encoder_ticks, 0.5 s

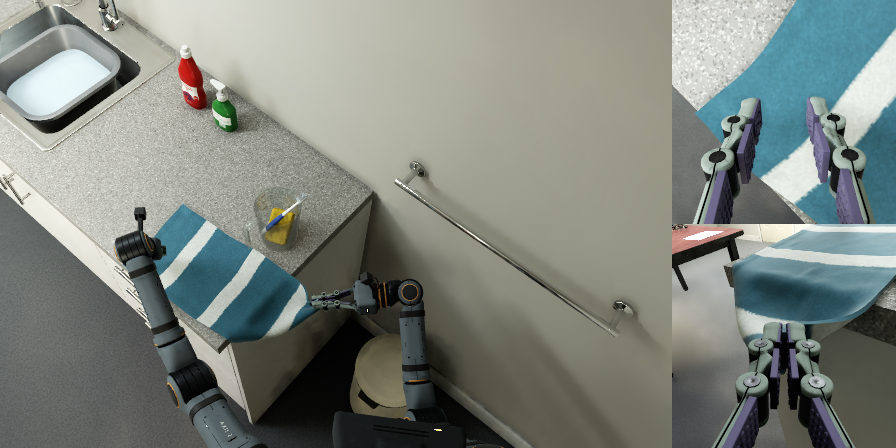R joints 26 -11 87 70 -92 122, 542 78 20, 2 99 -16, 99 -5 -15, 2. L joints 66 31 53 22 -96 164, 686 491 64, 44 3 -90, 5 -100 -1, 34. Torso joints 593. Camera -105 162 1505, 50 -8 -86, -9 -100 5
2348,1917,3037,2843,1004,3437,2,2801,2401,2651,2297,952,3915,34,593

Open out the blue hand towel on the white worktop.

2352,1916,3043,2842,1003,3447,0,2782,2404,2661,2305,960,3919,34,587
